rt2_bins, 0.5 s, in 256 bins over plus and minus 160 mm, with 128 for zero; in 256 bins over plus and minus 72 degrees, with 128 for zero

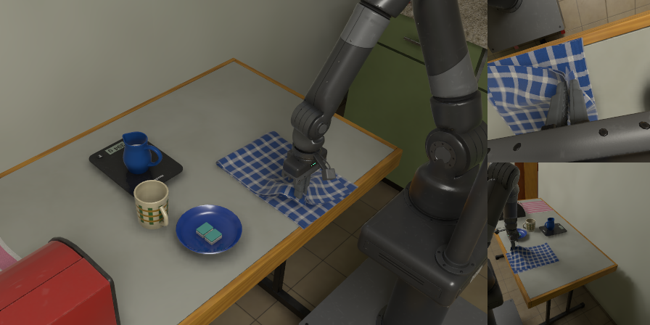R 304 242 71, 0 -1 -100, 3 100 -1, 6. Camera -289 1134 1077, 50 -57 -66, -72 -69 5

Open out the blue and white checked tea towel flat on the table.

0 174 119 176 128 128 126 242
